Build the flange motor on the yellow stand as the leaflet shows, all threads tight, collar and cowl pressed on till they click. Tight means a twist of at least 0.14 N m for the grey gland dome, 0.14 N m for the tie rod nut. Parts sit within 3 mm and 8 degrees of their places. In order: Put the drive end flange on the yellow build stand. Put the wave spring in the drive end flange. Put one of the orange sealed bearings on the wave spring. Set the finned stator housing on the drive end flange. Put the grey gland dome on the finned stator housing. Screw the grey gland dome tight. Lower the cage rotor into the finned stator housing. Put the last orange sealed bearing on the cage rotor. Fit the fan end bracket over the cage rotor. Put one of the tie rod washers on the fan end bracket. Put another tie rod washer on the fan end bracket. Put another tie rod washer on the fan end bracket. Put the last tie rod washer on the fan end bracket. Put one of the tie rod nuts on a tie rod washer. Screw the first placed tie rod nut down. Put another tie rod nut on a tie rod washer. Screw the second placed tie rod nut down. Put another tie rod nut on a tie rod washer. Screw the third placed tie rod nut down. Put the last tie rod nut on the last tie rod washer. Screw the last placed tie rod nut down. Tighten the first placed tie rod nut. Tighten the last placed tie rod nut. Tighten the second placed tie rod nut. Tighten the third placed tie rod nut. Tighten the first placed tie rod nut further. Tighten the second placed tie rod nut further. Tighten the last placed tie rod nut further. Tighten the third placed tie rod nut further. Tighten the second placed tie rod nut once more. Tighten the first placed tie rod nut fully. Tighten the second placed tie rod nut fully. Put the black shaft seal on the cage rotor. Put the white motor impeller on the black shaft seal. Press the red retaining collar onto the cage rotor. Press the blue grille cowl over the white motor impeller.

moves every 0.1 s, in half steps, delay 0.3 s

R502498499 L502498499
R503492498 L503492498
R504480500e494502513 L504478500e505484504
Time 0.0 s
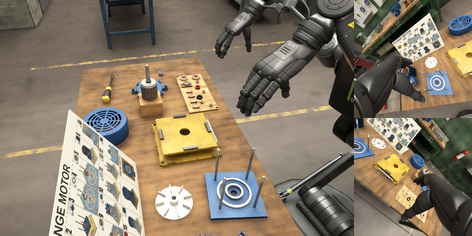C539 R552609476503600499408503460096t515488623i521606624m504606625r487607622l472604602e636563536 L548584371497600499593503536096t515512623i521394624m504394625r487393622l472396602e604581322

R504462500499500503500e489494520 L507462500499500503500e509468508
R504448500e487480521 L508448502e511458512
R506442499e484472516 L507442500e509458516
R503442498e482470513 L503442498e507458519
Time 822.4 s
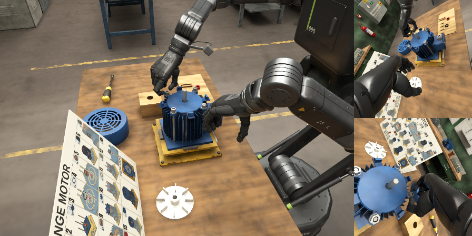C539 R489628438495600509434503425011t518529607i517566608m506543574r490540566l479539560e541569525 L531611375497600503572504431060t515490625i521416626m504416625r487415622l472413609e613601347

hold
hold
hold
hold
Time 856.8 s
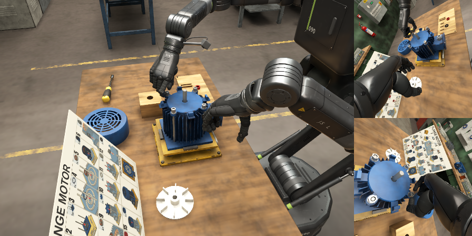C539 R489628438491599506472503404011t518528606i518565608m507544574r490540566l479539559e541574526 L531611375498600503572504431060t515490625i521416626m504416625r487415622l472413609e613601347

hold
hold
R503508501500502500500
R503516501500504500500
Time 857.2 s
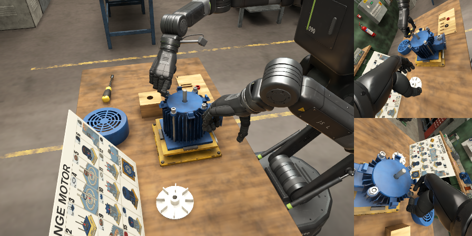C539 R489628438491599505481503402011t518528606i518565608m507544574r490540566l479539559e541575526 L531611375497600503572504431060t515490625i521416626m504416625r487415622l472413609e613601347

R503512501500506500500
hold
hold
R502498503498502501500
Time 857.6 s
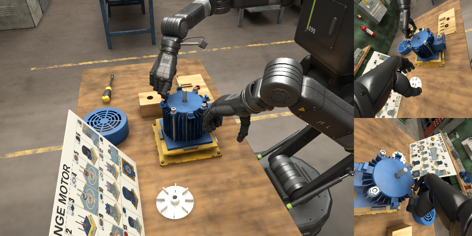C539 R489630438491599506478504402011t518528606i518565608m507544574r490540566l479539559e541576525 L531611375498600503572504431060t515490625i521416626m504416625r487415622l472413609e613601347

hold
hold
hold
R500496500
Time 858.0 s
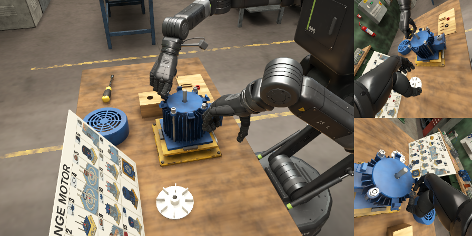C539 R489630438491599505477503403011t518528606i518565608m507544574r490540566l479539559e541576526 L531611375497600503572504431060t515490625i521416626m504416625r487415622l472413609e613601347

R500494500
hold
hold
hold
hold
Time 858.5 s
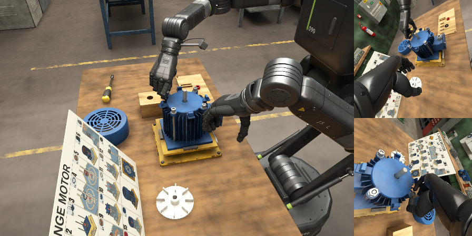C539 R489630437491599505477503403011t518528606i518565608m507544574r490540566l479539559e541576526 L531611375498600503572504431060t515490625i521416626m504416625r487415622l472413609e613601347

hold
Rt500505500i501495500
hold
R503498501500502500500
Ri500498500
R503496501500502500500t500501500
R502496503t500498500
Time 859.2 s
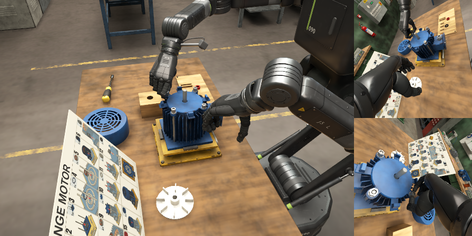C539 R489630437491599505476503403004t518533606i519561608m507544574r490540566l479539559e541575526 L531611375498600503572504431060t515490625i521416626m504416625r487415622l472413609e613601347

Rt500500499i500497499m500500499r500500498l500500499
Rt500503498i501495498m500500497r500500497l500500497
Rt500504498i501495498l501500497
Ri501495498m500500497r500500497
R502498503500502500500t501504499i501494498m500500497r500500497l501501498
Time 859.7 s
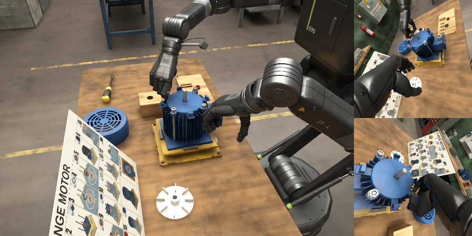C539 R489630437491599505476503403004t518532606i518560608m507544574r490540566l479539559e541575526 L531611375497600503572504431060t515490625i521416626m504416625r487415622l472413609e613601347

R502498503500506500500t501506498i501493497m500500497l500500498
R502498503500510500500i501492496m500500497r500500497l500500498
R502498503500512500500t500507497m500500497l500500498
R502498503500510500500m500500497r500501497l500501498e499488498
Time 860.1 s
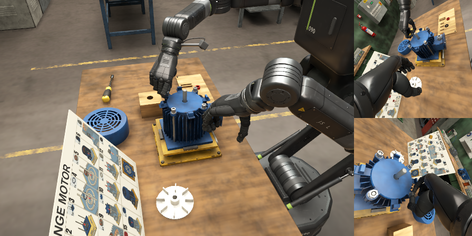C539 R489630437491599505475503403002t518534606i519558608m507544569r490540562l479540556e541575526 L531611375498600503572504431060t515490625i521416626m504416625r487415622l472413609e613601347

R502498503500506500500t501507497m500500497r500501497l500501498
Rl500501498
hold
Rm500501499r500501499l500501499
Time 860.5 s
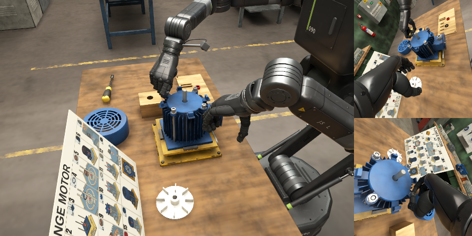C539 R489630437492599506468503405002t517534606i518558608m507544565r490541558l478541553e541573526 L531611375497600503572504431060t515490625i521416626m504416625r487415622l472413609e613601347

R502498503500502500500t502508496i502490495
R500498504500506500500t502511495i502488494r500502499
R500498504500510500500
R502500503500512500500
R502500503500512500500t502511494
